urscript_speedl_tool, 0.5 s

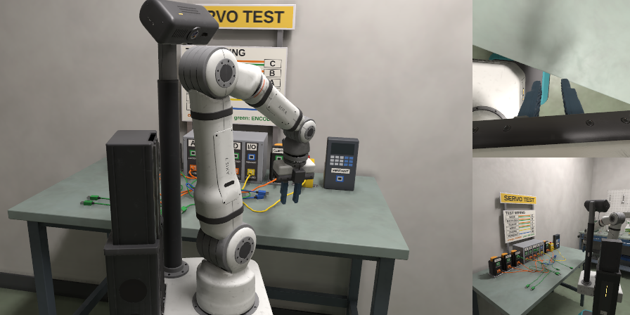R 166 433 1104, -4 98 17, 96 -1 27, 28. Base. Camera 557, 1 27 96, 100 -2 0

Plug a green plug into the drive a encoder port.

speedl(in_tool([0.070, -0.088, 0.033, 0.34, 0.15, -1.46]), a=5)
rq_move(191)
set_base([0.000, 0.000, 0.000])
